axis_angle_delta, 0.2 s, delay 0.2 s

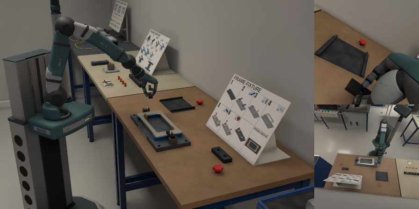R 351 407 115, -10 12 -99, 76 64 1, 8, tips 16 29 124, 16 61 125, 7 44 64. Base. Camera 1358 -1151 807, -49 79 -38, 85 52 0

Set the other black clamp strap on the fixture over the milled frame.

position: 2.5 -6.5 -0.2; rotation: -0.03 0.04 -1.00 7.4; gripper: 0.0; thumb: 0.1 1.1 -0.3; index: 0.2 -1.1 -0.4; middle: 0.0 0.1 -0.1
base: 0.0 0.0 0.0
